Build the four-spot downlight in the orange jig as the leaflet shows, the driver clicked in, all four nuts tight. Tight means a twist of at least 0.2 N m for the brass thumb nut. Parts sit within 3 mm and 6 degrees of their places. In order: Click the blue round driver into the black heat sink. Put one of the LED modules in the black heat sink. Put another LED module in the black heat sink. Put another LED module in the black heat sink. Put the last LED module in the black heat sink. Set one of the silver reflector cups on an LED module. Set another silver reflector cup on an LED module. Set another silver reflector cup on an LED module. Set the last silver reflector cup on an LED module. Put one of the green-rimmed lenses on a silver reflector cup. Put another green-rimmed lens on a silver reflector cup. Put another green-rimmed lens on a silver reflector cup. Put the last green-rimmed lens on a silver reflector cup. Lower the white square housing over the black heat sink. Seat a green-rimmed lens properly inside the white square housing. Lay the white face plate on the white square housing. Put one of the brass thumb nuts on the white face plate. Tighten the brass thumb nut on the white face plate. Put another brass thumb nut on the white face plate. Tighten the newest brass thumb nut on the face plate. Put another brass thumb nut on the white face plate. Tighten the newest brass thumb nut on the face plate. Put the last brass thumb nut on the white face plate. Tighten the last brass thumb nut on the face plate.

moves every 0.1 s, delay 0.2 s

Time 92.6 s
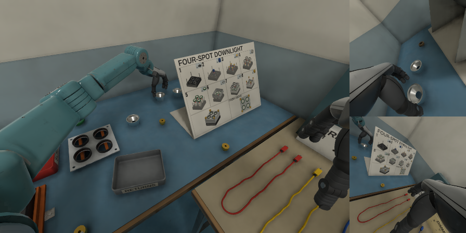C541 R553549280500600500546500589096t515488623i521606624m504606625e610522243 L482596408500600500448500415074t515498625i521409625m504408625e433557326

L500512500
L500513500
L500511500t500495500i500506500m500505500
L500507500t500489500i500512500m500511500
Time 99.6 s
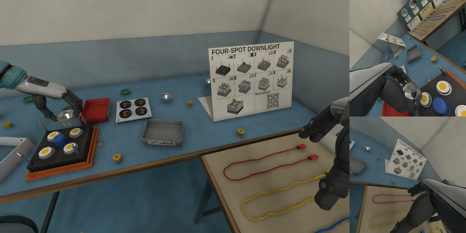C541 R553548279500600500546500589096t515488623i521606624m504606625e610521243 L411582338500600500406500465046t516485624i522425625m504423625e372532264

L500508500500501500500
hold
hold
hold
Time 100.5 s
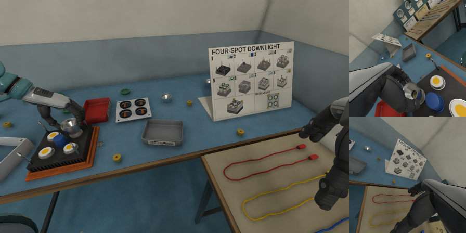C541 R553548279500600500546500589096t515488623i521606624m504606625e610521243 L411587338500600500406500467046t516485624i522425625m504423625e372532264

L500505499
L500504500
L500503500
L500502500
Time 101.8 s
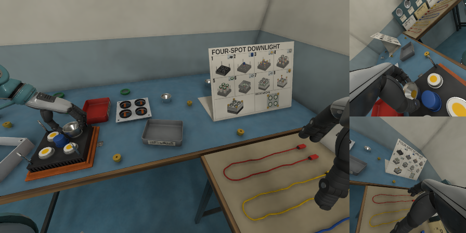C541 R553548279500600500546500589096t515488623i521606624m504606625e610521243 L411591337500600500406500467046t516485624i522424625m504423625e372533264

Lt500502500i500498500m500497500
Lt500506500i500494500m500494500
Li500493500m500494500
Li499494500
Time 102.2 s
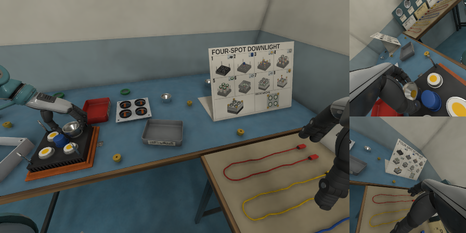C541 R553548279500600500546500589096t515488623i521606624m504606625e610521243 L411591337500600500406500467052t515488624i522422625m504420625e372533264

Lt500501500
Lm500499500
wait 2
L500499500
hold
L500499500
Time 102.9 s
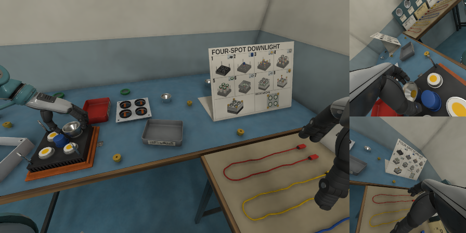C541 R553548279500600500546500589096t515488623i521606624m504606625e610521243 L411591337500600500406500467062t515492624i521415625m504414625e372533264

L500499500
L500498500
L501495500
L505483502500499500500
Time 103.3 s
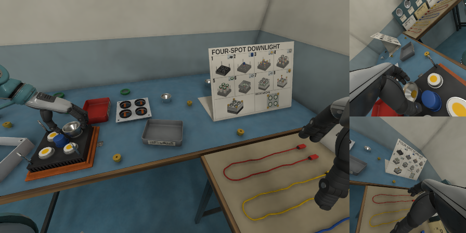C541 R553548279500600500546500589096t515488623i521606624m504606625e610521243 L411590337500600500406500467062t515492624i521415625m504414625e372533264

L512473505500497500500t500502500i500497500m500498500
L527473511500495500500t500505500i500494500m500494500
L540480517500494500500t500505500
L547489520500493500500
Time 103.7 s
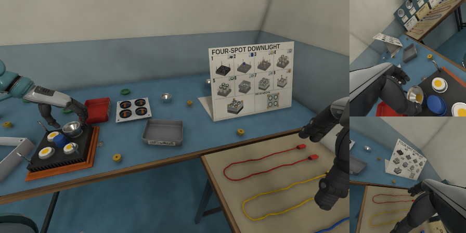C541 R553548279500600500546500589096t515488623i521606624m504606625e610521243 L413584338500600500406500465063t515493624i521414625m504414625e372532265

L548495522500492500500
L547499525500492500500
L546502528500493500500
L545505531501493499500
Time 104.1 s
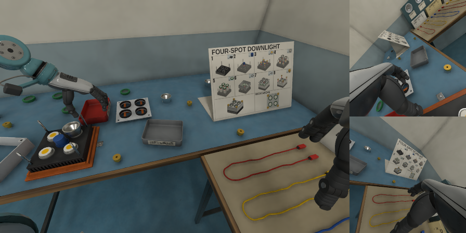C541 R553548279500600500546500589096t515488623i521606624m504606625e610521243 L434578348500600500411499455073t515497624i521409625m504409625e376535281

L544507532501492499500
L543508533501492500500
L542509534501492500500e533518541
L540510537501493500500
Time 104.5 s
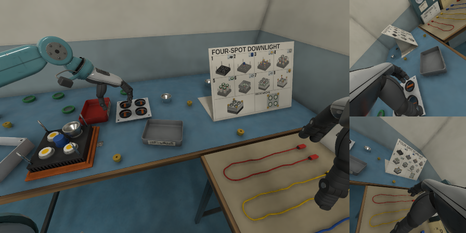C541 R553548279500600500546500589096t515488623i521606624m504606625e610521243 L451580359500600499415500447073t515497624i521409625m504409625e383542295

L538509539501493500500
L535511539500492500500
L534511539501492500500
L533513540501493501500
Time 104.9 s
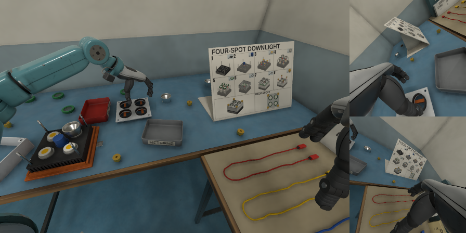C541 R553548279500600500546500589096t515488623i521606624m504606625e610521243 L468583374500600499422500438073t515497624i521409625m504409625e398549311

L531514542501493501500
L528516541501493500500
L524516537501493500500
L517516528501495501500
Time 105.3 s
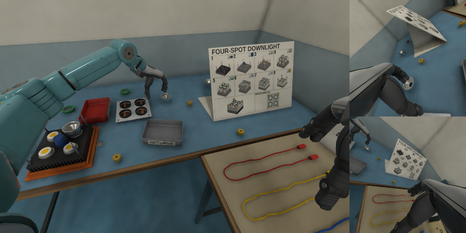C541 R553548279500600500546500589096t515488623i521606624m504606625e610521243 L482588391500600499429499430073t515497624i521409625m504409625e418553322

L509514519502497501500
L503510510
L499506504501499500500
hold
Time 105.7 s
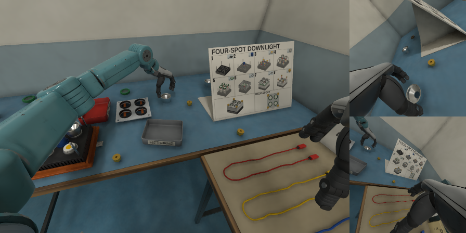C541 R553548279500600500546500589096t515488623i521606624m504606625e610521243 L490595403500600499434499425073t515497624i521409625m504409625e434554327

L499501501
hold
hold
hold
L500505502
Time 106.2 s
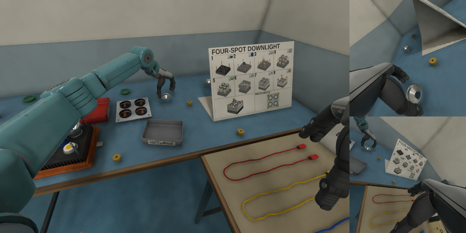C541 R553548279500600500546500589096t515488623i521606624m504606625e610521243 L490596404500600500435500424073t515497624i521409625m504409625e434555327

L499510503
L500513503
L500512502t500496500i500504500m500503500
L500509501t500491500i500510500m500508500
L500505500t500487500i500514500m500512500
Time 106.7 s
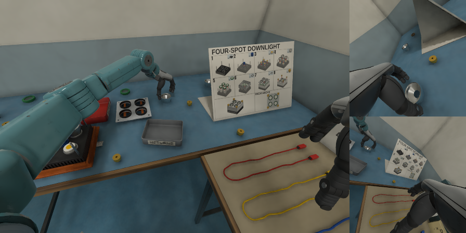C541 R553548279500600500546500589096t515488623i521606624m504606625e610521243 L490600405500600500435500424073t515497624i521409625m504409625e436556327

L500502500t500488500i500507500m500512500
L500501500t500496500i500505500m500505500
Lt500502500i500501500m501500500
Lt500498500i500504500m500500499
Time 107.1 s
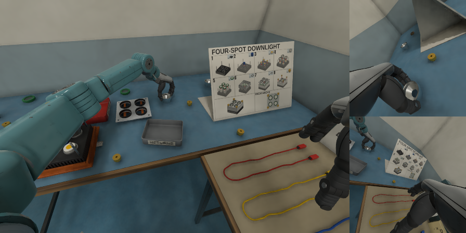C541 R553548279500600500546500589096t515488623i521606624m504606625e610521243 L490602405500600500435500424050t515486624i521421625m504420625e436557327

Lt500492499i500506499m500502499
Lt500489499i500507500m500503500
hold
L496495496500501500500t501488499i500509499m500504500
L489485489500503500500i499510499m500505499e478493497
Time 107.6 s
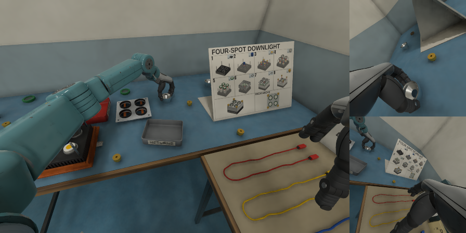C541 R553548279500600500546500589096t515488623i521606624m504606625e610521243 L490602405500600500435500424048t515485624i521422625m504422625e436557327

L479477479500505500500e462491493
L470474468500506500500e449492487
L465479461499507500500
L463483459499508500500
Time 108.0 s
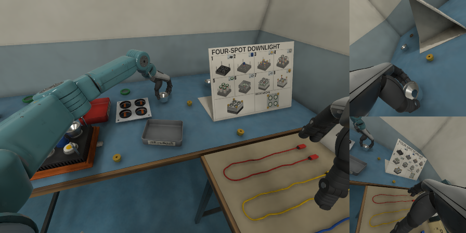C541 R553548280500600500546500589096t515488623i521606624m504606625e610522243 L485597401500600501432500427047t515485624i521423626m504423625e427555325

L462485458499508500500
L462484458499507499500
L463485457499507499500
L463487457499507500500
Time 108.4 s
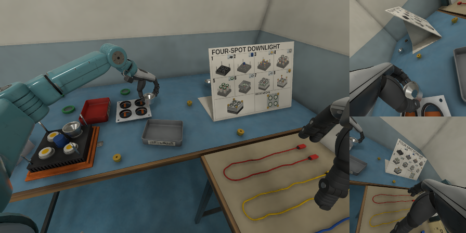C541 R553548279500600500546500589096t515488623i521606624m504606625e610522243 L470589384500600501425500434047t515485624i521423626m504423625e405553316

L464488457498507500500
L463488457498507500500
L463488457499506500500
L464489457499505500500e474473452
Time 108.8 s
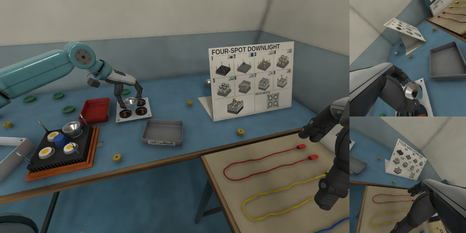C541 R553548279500600500546500589096t515488623i521606624m504606625e610522243 L455584366500600501419500442047t515485625i521423626m504423625e387545301

L464491457499505500500e479476450
L462493458499505500500e483478447
L461495458499505500500e487483446
L461496459499504499500
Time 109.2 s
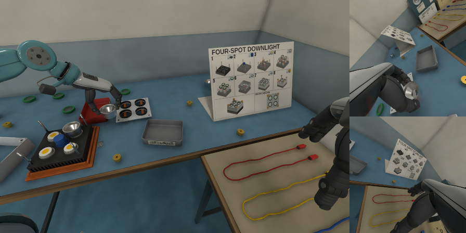C541 R553548279500600500546500589096t515488623i521606624m504606625e610522243 L438579346500600501414500449047t515485625i521423626m504423625e374532274

L462500460499503499500
L465506461499503500500
L472513468
L483518480
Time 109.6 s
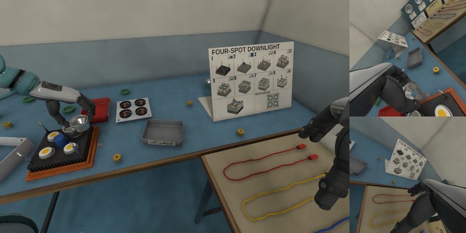C541 R553548279500600500546500589096t515488623i521606624m504606625e610522243 L424578331500600500412500453047t515485625i521423626m504423625e372528257

L492517490500501500500
L497511497t502487498
L499505500
hold
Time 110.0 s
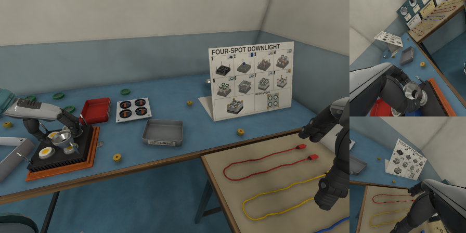C541 R553548279500600500546500589096t515488623i521606624m504606625e610522243 L416585321501600500411500455047t515485625i521423626m504423625e372529245

hold
hold
L500502501
L500505502
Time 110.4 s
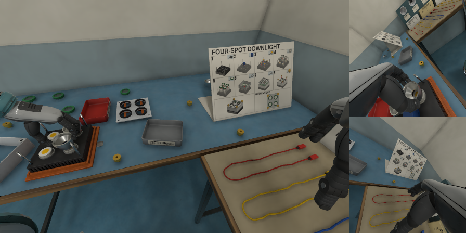C541 R553548279500600500546500589096t515488623i521606624m504606625e610522243 L415586321500600500411500455047t516485624i521423626m504423625e372529245

L500506502
L500506501
L500506500
L500506500
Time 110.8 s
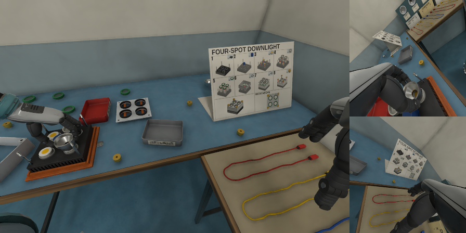C541 R553548279500600500546500589096t515488623i521606624m504606625e610522243 L415588321500600500411500455047t516485624i521423626m504423625e372529246

L500505500
L500503500
hold
hold
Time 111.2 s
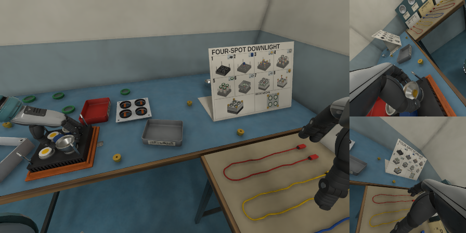C541 R553548279500600500546500589096t515488623i521606624m504606625e610522243 L415590321500600500411500455047t516485624i521423626m504423625e372530247

L500501500t500491499i500507499m500503499
L499501500t500497500i500502500m500501500
Lt500501500i500499500m500499500
L500499501t500501500i500498500m500498500
L500498501t500501500i500498500m500498500
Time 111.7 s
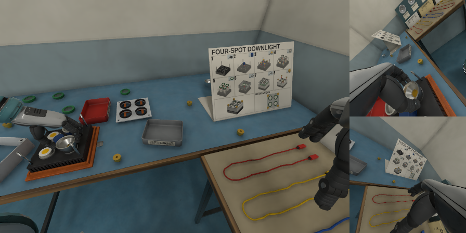C541 R553548279500600500546500589096t515488623i521606624m504606625e610522243 L415590321500600500411500455047t516486624i521423626m504423625e372530247

Lt500502500i500498500m500497500
L500498500t500505500i500494500m500495500
L500496500t500505500i500493500m500494500
L500487500i500495500
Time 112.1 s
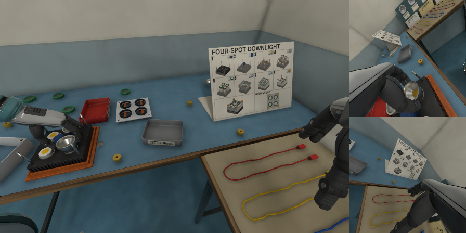C541 R553548279500600500546500589096t515488623i521606624m504606625e610522243 L415590322500600500411500455053t516488624i521420626m504420625e372530247

L500476499
L500467500
L500463500
L500466501
